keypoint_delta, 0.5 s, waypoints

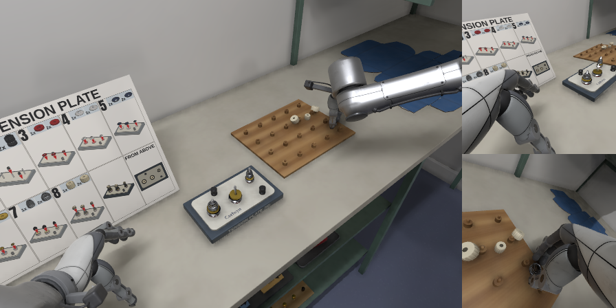R 289 577 761, 0 100 0, 43 0 90, 27, tips 15 29 135, 25 72 136, 7 72 135, -10 43 71. L -206 523 277, 38 89 26, 31 14 -94, 104, tips 9 10 133, 25 -112 135, 6 -113 135, -11 -113 131. Base. Camera 601, -3 68 73, 100 4 0

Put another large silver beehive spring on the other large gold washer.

R500500500511501523490501479t501505500i500494500m500490500r500500499 L500500500
